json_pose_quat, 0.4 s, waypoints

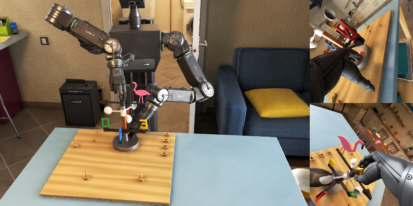R 510 -51 262, -1 -1 -100, 98 20 -1, 22, tips 13 23 104, 20 58 105, 5 57 105, -8 34 53, -18 33 48. L 451 12 38, 15 -7 -99, -60 79 -15, 81, tips 13 10 103, 18 -89 104, 3 -89 105, -11 -90 102, -24 -88 86. Base. Camera 1603 70 797, -88 1 -47, 3 100 -2
{"right": {"position": [0.510, -0.051, 0.262], "rotation": [0.002, -0.634, -0.774, 0.008], "gripper": 0.022, "thumb": [0.013, 0.023, 0.104], "index": [0.020, 0.058, 0.105], "middle": [0.005, 0.057, 0.105], "ring": [-0.008, 0.034, 0.053], "little": [-0.018, 0.033, 0.048]}, "left": {"position": [0.451, 0.012, 0.038], "rotation": [0.060, -0.319, 0.944, -0.059], "gripper": 0.081, "thumb": [0.013, 0.010, 0.103], "index": [0.018, -0.089, 0.104], "middle": [0.003, -0.089, 0.105], "ring": [-0.011, -0.090, 0.102], "little": [-0.024, -0.088, 0.086]}, "base": [0.000, 0.000, 0.000]}

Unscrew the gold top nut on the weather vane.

{"right": {"position": [0.512, -0.051, 0.262], "rotation": [-0.001, -0.152, -0.988, 0.003], "gripper": 0.007, "thumb": [0.013, 0.035, 0.101], "index": [0.019, 0.048, 0.103], "middle": [0.005, 0.050, 0.103], "ring": [-0.008, 0.034, 0.050], "little": [-0.017, 0.033, 0.045]}, "left": {"position": [0.451, 0.013, 0.032], "rotation": [0.052, -0.321, 0.944, -0.049], "gripper": 0.073, "middle": [0.003, -0.080, 0.107]}}
